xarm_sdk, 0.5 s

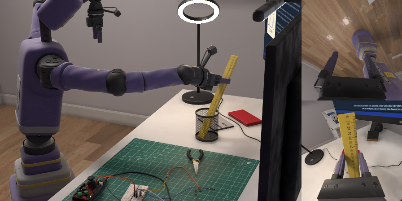R 625 -305 200, 91 27 -30, 29 -96 0, 33. L 319 258 259, 0 0 -100, 0 -100 0, 68. Camera -144 -1784 753, 30 89 -35, 94 -33 -3
right.set_servo_cartesian([624.6, -305.0, 200.3, -179.7, -72.5, 16.4])
right.set_gripper_position(410)
left.set_servo_cartesian([319.2, 258.4, 258.5, -180.0, 0.1, 0.0])
left.set_gripper_position(850)

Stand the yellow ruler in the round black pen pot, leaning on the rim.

right.set_servo_cartesian([624.8, -305.0, 200.3, -179.7, -72.5, 16.4])
right.set_gripper_position(709)
left.set_servo_cartesian([319.5, 258.2, 258.5, -180.0, 0.2, 0.0])
